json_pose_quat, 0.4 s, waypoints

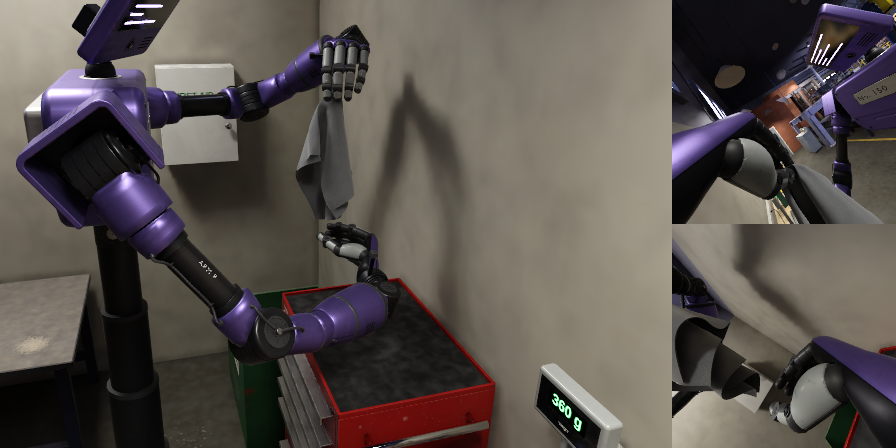R 658 99 342, -64 75 17, 77 64 8, 30, tips 27 54 217, 37 110 219, 7 110 219, -22 111 213, -48 115 191. L 650 44 793, -27 -58 -77, 33 70 -63, 0, tips 28 -75 215, 37 -100 219, 7 -100 218, -21 -96 213, -48 -99 191. Camera 160 -1558 1049, 28 89 -36, 95 -30 1
{"right": {"position": [0.658, 0.099, 0.342], "rotation": [0.681, -0.244, -0.596, -0.349], "gripper": 0.030, "thumb": [0.027, 0.054, 0.217], "index": [0.037, 0.110, 0.219], "middle": [0.007, 0.110, 0.219], "ring": [-0.022, 0.111, 0.213], "little": [-0.048, 0.115, 0.191]}, "left": {"position": [0.650, 0.044, 0.793], "rotation": [0.072, -0.203, -0.920, 0.329], "gripper": 0.000, "thumb": [0.028, -0.075, 0.215], "index": [0.037, -0.100, 0.219], "middle": [0.007, -0.100, 0.218], "ring": [-0.021, -0.096, 0.213], "little": [-0.048, -0.099, 0.191]}}

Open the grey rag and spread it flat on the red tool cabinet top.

{"right": {"position": [0.658, 0.102, 0.344], "rotation": [0.686, -0.236, -0.599, -0.340], "gripper": 0.029, "thumb": [0.027, 0.056, 0.217], "index": [0.037, 0.109, 0.219], "ring": [-0.022, 0.107, 0.213], "little": [-0.048, 0.111, 0.191]}, "left": {"position": [0.648, 0.043, 0.794], "rotation": [0.076, -0.211, -0.918, 0.328], "thumb": [0.029, -0.096, 0.206], "index": [0.035, -0.083, 0.213], "middle": [0.007, -0.095, 0.215]}}
